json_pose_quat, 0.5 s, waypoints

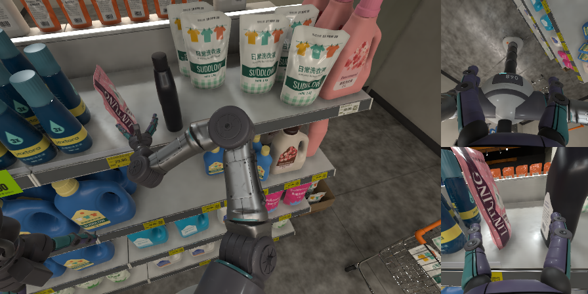R 421 -340 549, 74 -67 -1, -67 -74 -1, 83, tips 0 -50 96, 8 49 97, -8 50 97. L 225 -15 650, 0 0 -100, 0 -100 0, 83, tips 0 50 96, 8 -49 97, -8 -49 97. Camera 16 -67 977, 30 -55 -78, -88 -47 0
{"right": {"position": [0.421, -0.340, 0.549], "rotation": [0.250, 0.660, -0.260, 0.659], "gripper": 0.083, "thumb": [0.000, -0.050, 0.096], "index": [0.008, 0.049, 0.097], "middle": [-0.008, 0.050, 0.097]}, "left": {"position": [0.225, -0.015, 0.650], "rotation": [0.000, -1.000, 0.000, 0.000], "gripper": 0.083, "thumb": [0.000, 0.050, 0.096], "index": [0.008, -0.049, 0.097], "middle": [-0.008, -0.049, 0.097]}}

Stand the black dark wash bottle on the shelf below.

{"right": {"position": [0.362, -0.404, 0.560], "rotation": [0.258, 0.657, -0.257, 0.660], "thumb": [0.000, -0.049, 0.096]}, "left": {"position": [0.225, -0.015, 0.649]}}
